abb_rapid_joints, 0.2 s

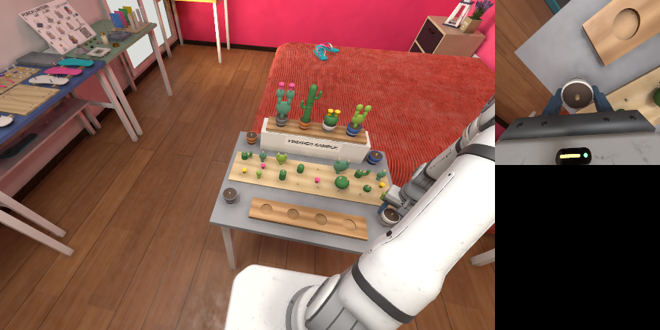R joints 37 37 118 -1 25 -4, 428 -277 47, 0 -1 -100, 53 85 -1, 54. Torso joints 505. Base. Camera 0 162 752, 63 10 -77, 16 -99 0
MoveAbsJ [36.8,37.1,118.3,-0.9,24.5,-3.9], vmax, fine, tool0;
g_MoveTo 54.3;
Set_torso [505.0];
Set_base [0.0,0.0,0.0];

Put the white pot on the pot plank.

MoveAbsJ [35.7,33.3,120.2,-0.9,26.4,-3.8], vmax, fine, tool0;
g_MoveTo 46.5;
Set_base [0.1,0.0,0.0];
